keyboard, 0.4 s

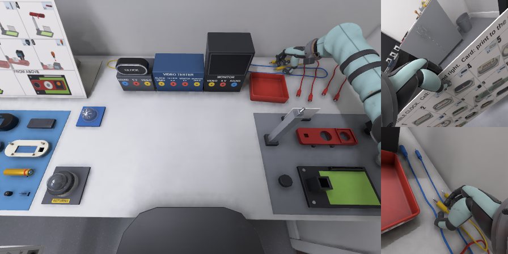R 354 465 509, -10 99 -4, -39 0 92, 11, tips 15 23 91, 15 56 91, 5 36 63. L -631 535 -306, 1 100 -1, 100 -1 -1, 0, tips 14 -38 103, 19 -47 104, 5 -47 104. Base. Head 0 49. Camera 1267, 0 88 48, 100 0 0

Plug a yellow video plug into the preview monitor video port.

R> d5 r25 w2
